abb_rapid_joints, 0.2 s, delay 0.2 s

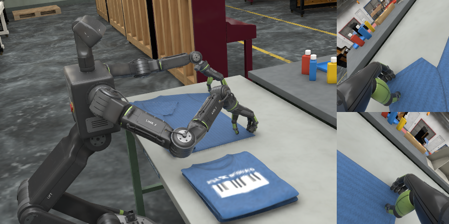R joints 55 37 -45 90 41 -79 33, 604 -226 822, 0 1 -100, 100 4 0, 40, tips 15 19 124, 21 74 125, 4 75 125, -12 75 122, -28 77 109. L joints 76 26 -59 39 76 -60 -23, 706 252 821, 0 1 -100, -88 48 0, 40, tips 15 -20 124, 21 -74 125, 4 -75 125, -12 -75 122, -27 -77 109. Torso joints 306. Base. Camera -162 -1674 1611, 27 88 -39, 94 -33 -9
T_ROB_R: MoveAbsJ [55.3,36.9,-44.7,90.1,40.6,-78.7,33.3], vmax, fine, tool0;
T_ROB_R: g_MoveTo 40.2;
T_ROB_R: Set_thumb [15.2,19.1,124.3];
T_ROB_R: Set_index [20.9,74.1,125.3];
T_ROB_R: Set_middle [4.2,74.5,125.4];
T_ROB_R: Set_ring [-12.4,75.2,122.1];
T_ROB_R: Set_little [-27.7,77.2,109.0];
T_ROB_L: MoveAbsJ [75.8,25.8,-59.1,39.4,76.2,-60.2,-23.1], vmax, fine, tool0;
T_ROB_L: g_MoveTo 39.8;
T_ROB_L: Set_thumb [15.0,-19.5,124.2];
T_ROB_L: Set_index [20.8,-74.1,125.2];
T_ROB_L: Set_middle [4.3,-74.6,125.2];
T_ROB_L: Set_ring [-12.3,-74.9,121.5];
T_ROB_L: Set_little [-27.3,-77.4,109.0];
Set_torso [306.0];
Set_base [0.0,0.0,0.0];

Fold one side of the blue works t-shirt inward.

T_ROB_R: MoveAbsJ [55.2,37.0,-44.7,90.1,40.4,-78.5,33.3], vmax, fine, tool0;
T_ROB_R: g_MoveTo 40.1;
T_ROB_R: Set_thumb [15.7,18.4,124.1];
T_ROB_R: Set_index [20.9,74.0,125.2];
T_ROB_R: Set_middle [4.3,74.8,125.5];
T_ROB_R: Set_ring [-12.9,75.9,122.6];
T_ROB_R: Set_little [-27.6,77.3,109.0];
T_ROB_L: MoveAbsJ [75.9,25.4,-58.7,38.0,76.9,-60.6,-24.6], vmax, fine, tool0;
T_ROB_L: g_MoveTo 39.6;
T_ROB_L: Set_thumb [14.9,-19.3,124.2];
T_ROB_L: Set_index [20.8,-73.3,125.4];
T_ROB_L: Set_middle [3.5,-74.9,125.2];
T_ROB_L: Set_ring [-12.4,-75.2,121.5];
T_ROB_L: Set_little [-27.2,-77.2,109.0];
